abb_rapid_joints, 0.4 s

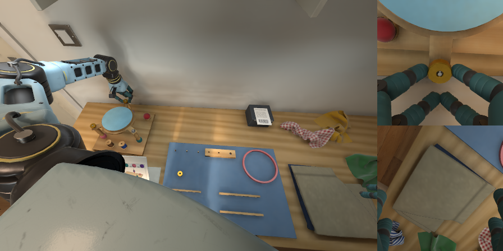R joints 86 94 -89 113 89 -87 -41, 378 -439 283, 0 0 -100, 50 87 0, 112, tips 19 -66 131, 19 66 131, -19 66 131, -19 -66 131. L joints 70 77 -96 65 96 -60 -78, 431 598 139, 8 4 -100, -42 91 0, 23, tips 18 19 131, 19 -20 131, -19 -7 131, -19 7 131. Torso joints 812. Base. Head 29 57. Camera 114 34 718, 47 26 -84, 48 -88 0
T_ROB_R: MoveAbsJ [85.8,94.2,-89.0,113.0,89.1,-86.6,-41.4], vmax, fine, tool0;
T_ROB_R: g_MoveTo 111.7;
T_ROB_R: Set_thumb [18.6,-65.9,131.1];
T_ROB_R: Set_index [18.6,65.7,131.2];
T_ROB_R: Set_middle [-18.6,65.7,131.2];
T_ROB_R: Set_ring [-18.6,-65.7,131.2];
T_ROB_L: MoveAbsJ [69.7,77.4,-96.2,65.4,95.8,-59.7,-78.0], vmax, fine, tool0;
T_ROB_L: g_MoveTo 23.3;
T_ROB_L: Set_thumb [18.4,19.2,130.9];
T_ROB_L: Set_index [18.6,-20.3,130.6];
T_ROB_L: Set_middle [-18.6,-6.7,130.9];
T_ROB_L: Set_ring [-18.6,7.0,130.9];
Set_torso [812.1];
Set_base [0.0,0.0,0.0];
Set_head [28.6,57.3];

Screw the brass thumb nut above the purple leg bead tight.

T_ROB_L: MoveAbsJ [69.4,77.3,-95.7,65.2,96.3,-59.7,-84.0], vmax, fine, tool0;
T_ROB_L: g_MoveTo 5.5;
T_ROB_L: Set_thumb [18.4,8.9,127.7];
T_ROB_L: Set_index [18.6,-5.7,125.5];
T_ROB_L: Set_middle [-18.6,6.3,124.0];
T_ROB_L: Set_ring [-18.6,-6.3,124.4];
Set_base [-0.1,0.1,0.0];
Set_head [28.6,57.2];
